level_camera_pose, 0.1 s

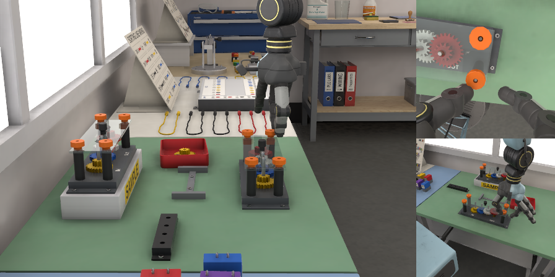R 164 355 1386, 0 100 0, -6 0 100, 34, tips 0 -29 175, 30 124 157, 0 28 178, -30 125 157. Base. Camera 462, 0 27 96, 100 1 0
R541589596500600500494500600034t500500500i500500500m500500500r500500500 B500500500

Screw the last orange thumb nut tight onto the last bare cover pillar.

R537589595500600500491500600036t500498501
